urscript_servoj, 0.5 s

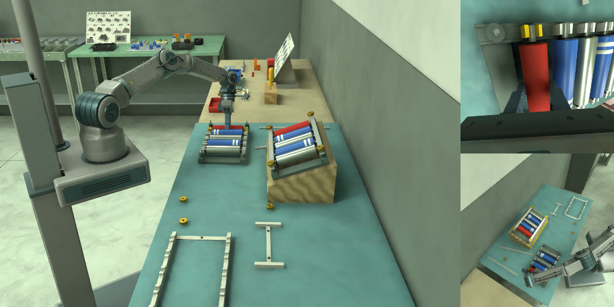R joints -35 76 -34 49 18 81 47, 649 175 892, -25 -36 -90, -52 -74 43, 39. Torso joints 613. Base. Camera -189 -1313 1637, 44 77 -46, 86 -51 -3
servoj([-0.6044, 1.3268, -0.5977, 0.8615, 0.3208, 1.4145, 0.8240])
rq_move(165)
set_torso([0.613])
set_base([0.000, 0.000, 0.0000])

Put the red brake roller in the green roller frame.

servoj([-0.6028, 1.3292, -0.5974, 0.8597, 0.3203, 1.4143, 0.8239])
rq_move(130)
set_base([0.000, 0.000, 0.0001])
